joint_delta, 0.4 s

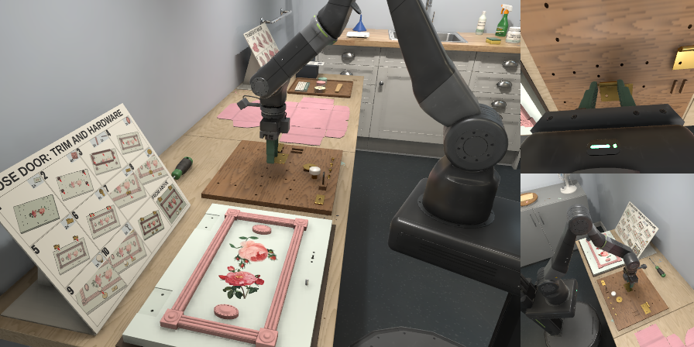R joints -13 42 91 0 46 -7, 543 44 59, 0 0 -100, 35 -94 0, 36. Torso joints 501. Base. Camera -24 922 545, 51 -73 -46, -82 -57 0

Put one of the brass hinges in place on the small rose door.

R382504492504504615491 B500500500
